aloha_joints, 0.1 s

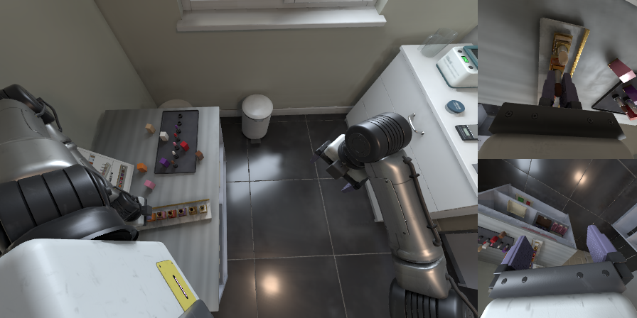R joints 62 8 -60 95 62 -115 73, 492 18 382, 0 0 -100, 0 -100 0, 94. L joints -33 76 -62 131 -7 -53 56, -6 350 88, 0 0 -100, 52 85 0, 12. Torso joints 522. Base. Camera 198 45 857, 26 30 -92, 76 -65 0
[-0.571, 1.323, -1.085, 2.281, -0.123, -0.923, 0.981, 0.13, 1.090, 0.145, -1.049, 1.661, 1.087, -2.008, 1.278, 1.00, 0.522, 0.000, 0.000, 0.000]

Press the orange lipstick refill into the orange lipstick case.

[-0.565, 1.309, -1.085, 2.262, -0.119, -0.916, 0.972, 0.09, 1.090, 0.146, -1.049, 1.662, 1.087, -2.008, 1.278, 1.00, 0.522, 0.000, 0.000, 0.000]
